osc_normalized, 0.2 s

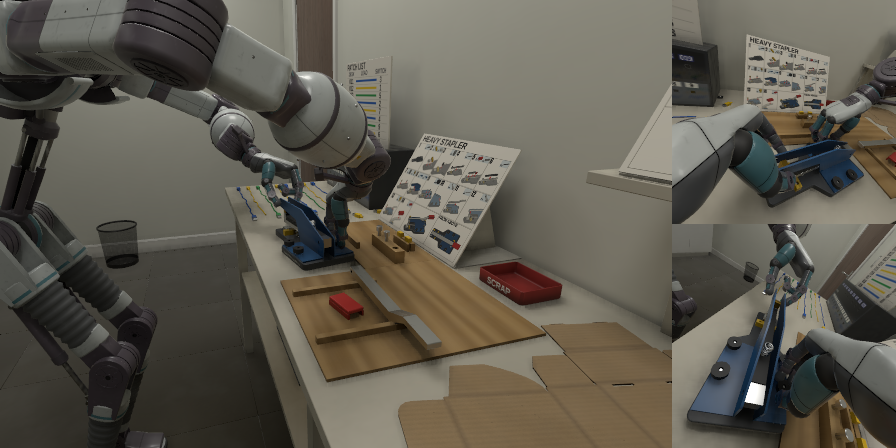R 680 -172 42, -3 1 -100, -10 100 1, 13, tips 20 41 153, 34 74 154, 9 75 154. L 560 -3 103, 11 -69 -71, -99 -16 0, 17, tips 21 -32 153, 23 -84 155, 9 -55 93. Camera 534 -1143 385, 14 95 -30, 99 -14 0

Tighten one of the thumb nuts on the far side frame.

[-0.008, -0.001, 0.002, 0.000, 0.004, -0.194, 1.00, 0.000, 0.000, 0.000, 0.000, 0.000, 0.000, 0.000, 0.000, 0.000, 0.000, 0.000, 0.000, 0.000, 0.000, 0.000, 0.72, 0.000, 0.000, 0.000, 0.000, 0.000, 0.000, 0.000, 0.000, 0.000]
